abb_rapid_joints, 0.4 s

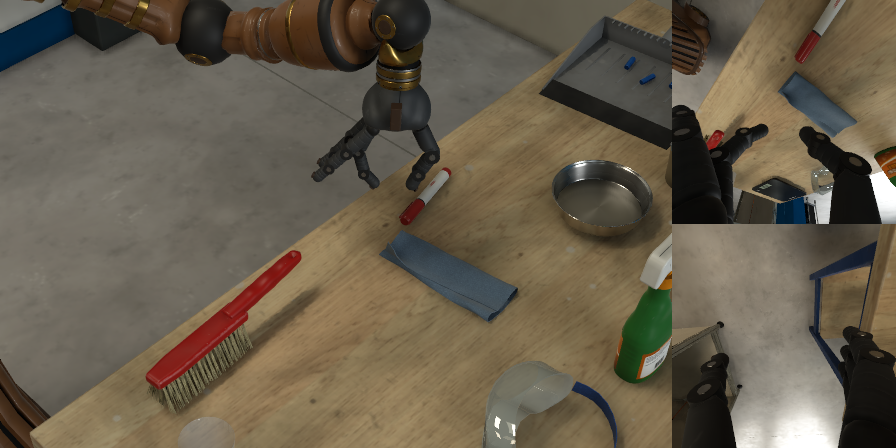R joints 53 0 61 0 -114 -90, 699 -237 1004, 0 0 -100, 0 100 0, 126, tips 0 -75 145, 23 74 147, 0 74 147, -23 74 147. L joints 37 42 75 -131 109 34, 595 513 1020, 13 -18 -98, 77 64 -1, 36, tips 0 27 145, 23 -99 132, 0 -26 147, -23 -103 129. Torso joints 807. Camera 1366 -373 2056, -51 51 -69, 72 70 -1
T_ROB_R: MoveAbsJ [52.7,0.0,61.4,0.0,-114.1,-90.0], vmax, fine, tool0;
T_ROB_R: g_MoveTo 126.1;
T_ROB_R: Set_thumb [0.0,-75.3,145.1];
T_ROB_R: Set_index [23.0,73.6,146.7];
T_ROB_R: Set_middle [0.0,73.6,146.7];
T_ROB_R: Set_ring [-23.0,73.6,146.7];
T_ROB_L: MoveAbsJ [36.6,42.1,75.5,-131.2,109.3,33.7], vmax, fine, tool0;
T_ROB_L: g_MoveTo 35.6;
T_ROB_L: Set_thumb [0.0,27.3,145.1];
T_ROB_L: Set_index [23.0,-99.5,132.0];
T_ROB_L: Set_middle [0.0,-26.0,146.7];
T_ROB_L: Set_ring [-23.0,-102.9,128.9];
Set_torso [807.3];

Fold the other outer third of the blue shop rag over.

Stop;
